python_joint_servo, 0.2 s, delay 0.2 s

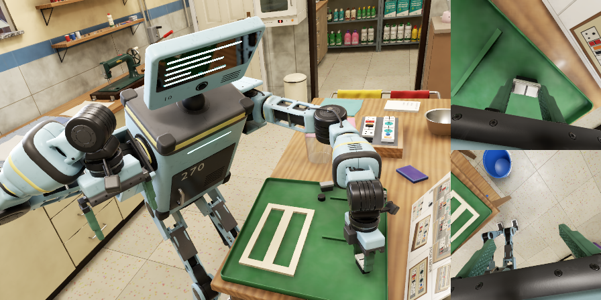R joints 164 68 -96 111 -60 115 -130, 380 -359 337, 0 0 -100, 0 -100 0, 110. L joints 119 12 -98 58 92 -83 -76, 640 100 38, 1 1 -100, 85 -52 0, 44. Torso joints 366. Base. Camera 972 -484 757, -73 49 -48, 62 77 -16
right.servo_j([2.859, 1.182, -1.677, 1.945, -1.051, 2.013, -2.275])
right.gripper.move(0.110)
left.servo_j([2.069, 0.215, -1.704, 1.014, 1.606, -1.440, -1.322])
left.gripper.move(0.044)
torso.move(0.366)
base.move(0.000, 0.000, 0.000)

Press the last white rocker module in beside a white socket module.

left.servo_j([2.135, 0.232, -1.711, 1.044, 1.653, -1.479, -1.302])
left.gripper.move(0.034)
